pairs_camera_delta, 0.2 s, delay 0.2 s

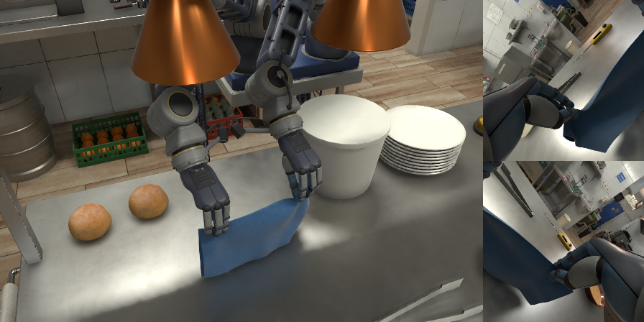R -38 116 741, 11 87 48, 47 38 -80, 0, tips 14 32 105, 18 43 106, 3 41 106, -11 38 102. L 112 63 803, 11 87 48, -47 -38 80, 0, tips 16 -32 104, 17 -45 105, 3 -39 105, -10 -39 102. Camera 677, -3 -79 -61

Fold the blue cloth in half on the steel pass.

R: position x=-26 y=+4 z=+61 rotation rx=-5.3 ry=+1.7 rz=-2.1 thumb thumb_x=+6 thumb_y=+41 thumb_z=-27 index index_x=-3 index_y=-26 index_z=-15 middle middle_x=+2 middle_y=-15 middle_z=-9 ring ring_x=+0 ring_y=+0 ring_z=+0 | L: position x=-25 y=+2 z=+62 rotation rx=-5.4 ry=+2.0 rz=-2.1 thumb thumb_x=+3 thumb_y=-38 thumb_z=-25 index index_x=-1 index_y=+22 index_z=-12 middle middle_x=+3 middle_y=+13 middle_z=-8 ring ring_x=+0 ring_y=-1 ring_z=+0
